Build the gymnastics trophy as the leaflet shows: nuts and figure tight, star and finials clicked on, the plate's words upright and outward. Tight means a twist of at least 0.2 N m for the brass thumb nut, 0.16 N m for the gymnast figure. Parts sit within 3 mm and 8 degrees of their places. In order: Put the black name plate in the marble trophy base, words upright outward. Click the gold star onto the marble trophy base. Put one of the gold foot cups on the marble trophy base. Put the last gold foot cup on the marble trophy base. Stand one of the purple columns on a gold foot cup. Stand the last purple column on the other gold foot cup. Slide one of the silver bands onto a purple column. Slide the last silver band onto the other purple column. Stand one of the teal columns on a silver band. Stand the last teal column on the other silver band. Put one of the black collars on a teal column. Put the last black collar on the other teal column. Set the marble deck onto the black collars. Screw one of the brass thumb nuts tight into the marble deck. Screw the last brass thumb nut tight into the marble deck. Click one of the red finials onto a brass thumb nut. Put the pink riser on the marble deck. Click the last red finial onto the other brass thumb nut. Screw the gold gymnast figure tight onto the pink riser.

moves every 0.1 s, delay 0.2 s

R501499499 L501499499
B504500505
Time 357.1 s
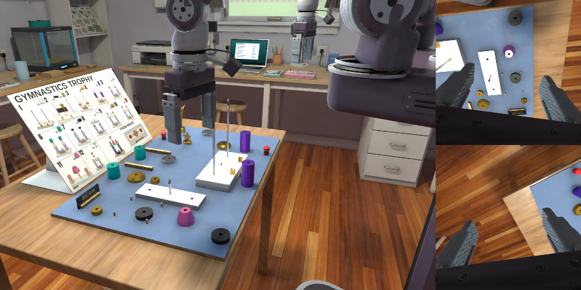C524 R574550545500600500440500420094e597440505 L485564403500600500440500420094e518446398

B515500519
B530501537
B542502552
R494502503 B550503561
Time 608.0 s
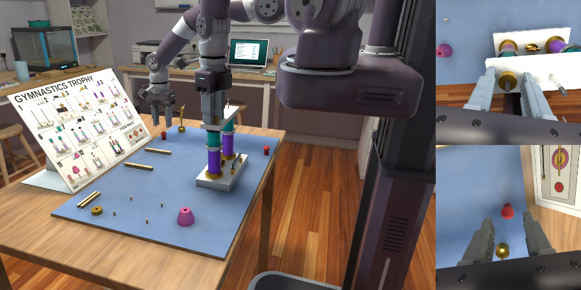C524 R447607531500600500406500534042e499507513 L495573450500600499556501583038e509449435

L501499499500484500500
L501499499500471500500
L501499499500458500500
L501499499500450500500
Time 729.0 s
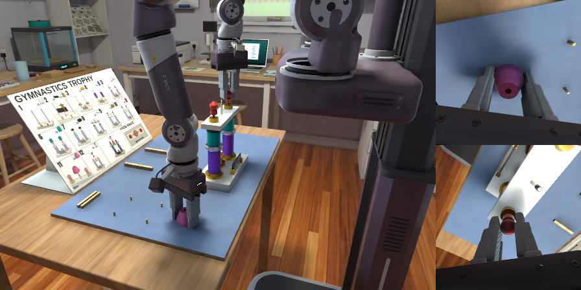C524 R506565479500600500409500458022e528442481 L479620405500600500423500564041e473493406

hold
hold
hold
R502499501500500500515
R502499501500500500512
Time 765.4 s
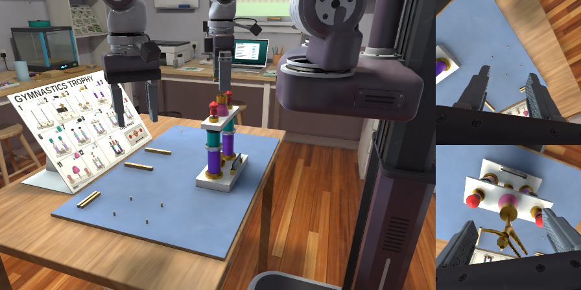C524 R501553464500600500523500403094e537437475 L459557400500600500410500457053e498442399

R501499500500490500500
hold
hold
R502500501500500500460
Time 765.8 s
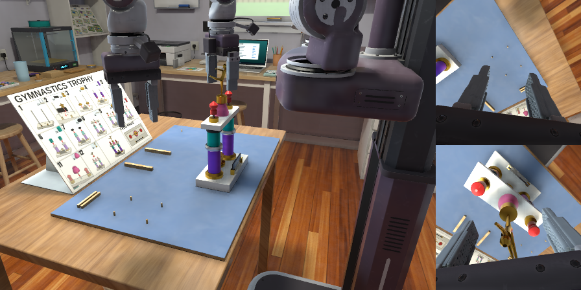C524 R501554464500600500550500413094e537438475 L459557400500600500410500457053e498442399

R502500501500500500460
R501499500500500500460
R501499500500500500460
R501499500500500500460
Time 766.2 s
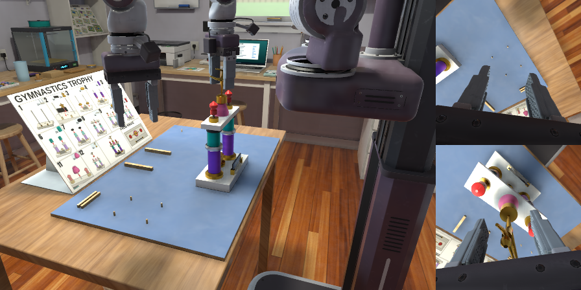C524 R501554465500600500550500414062e537438475 L459557400500600500410500457053e498442399

R502499501500500501476
R502499500
R502499500500500500500
R502499500500506500500
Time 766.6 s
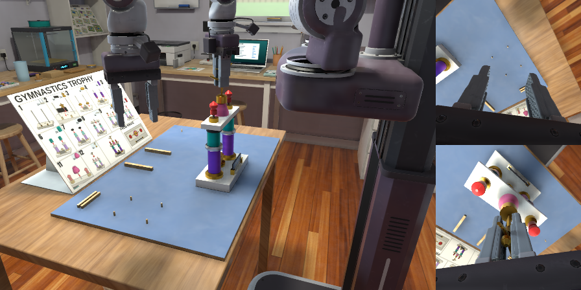C524 R501554464500600500550500414013e537438475 L458557400500600500410500457053e498442399

R502499500500517500500
R502499500500530500500
R502499500500543500500
R502499500500551500500
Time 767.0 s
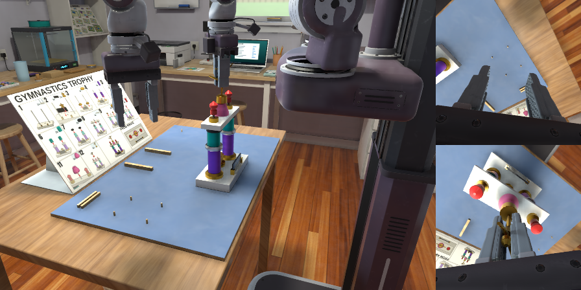C524 R501554464500600500536500407013e537438475 L459557400500600500410500457053e498442398

R502499500500553500500
R502499500500554500500
R502499499500554501500
R501499499500554501500e497498499 Le501500500
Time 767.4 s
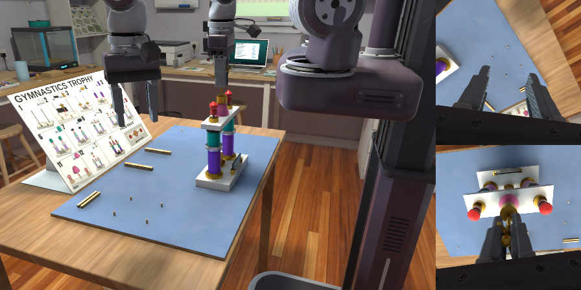C524 R501554465500600500474500403013e537438475 L459557400500600500410500457053e498442398

R501499499500554500500
R501499500500554500500
R501499500500554500500
R500499500500554500500
